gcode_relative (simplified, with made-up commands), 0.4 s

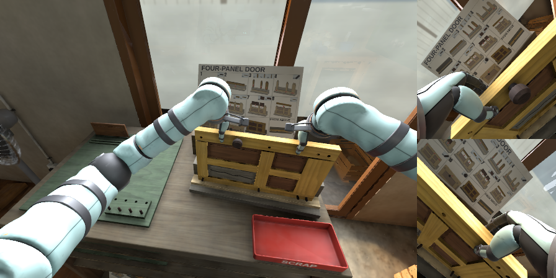R 567 -131 1099, 0 0 -100, 100 0 0, 16, tips 13 23 104, 19 51 105, 5 52 105. L 566 95 1100, 0 0 -100, -100 0 0, 17, tips 13 -23 104, 20 -53 105, 5 -53 105. Base. Head 14 36. Camera 109 21 1459, 75 20 -63, 25 -97 -1

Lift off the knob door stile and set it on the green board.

T1 G91 G1 X-8.2 Y-0.4 Z38.9 A0.0 B0.0 C0.0 S1.8
T2 G91 G1 X-8.2 Y-0.7 Z38.2 A0.0 B0.0 C0.0 S1.8
T2 M100 (index) 0.4 2.0 -0.4
T2 M100 (middle) -0.1 1.2 -0.4
